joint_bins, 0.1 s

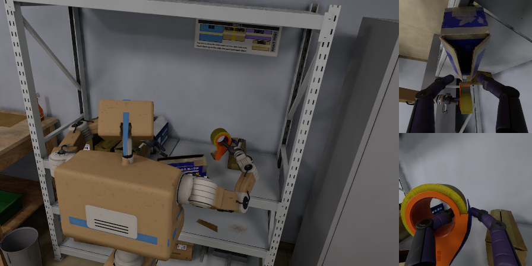R joints 46 25 -2 64 -40 3 129, 695 -298 238, 87 48 9, 49 -85 -19, 20, tips 0 -22 145, 0 14 146. L joints 89 26 -72 90 -61 -4 1, 521 33 183, 36 -62 -69, 87 50 0, 44, tips 0 30 146, 0 -30 147. Torso joints 489. Base. Camera -796 -418 976, 89 18 -43, 23 -97 7

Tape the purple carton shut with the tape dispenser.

127 128 128 127 128 129 127 10 128 128 128 128 128 128 127 128 128 128 129 128 127 88 128 128 128 128 128 128 128 128 128 128
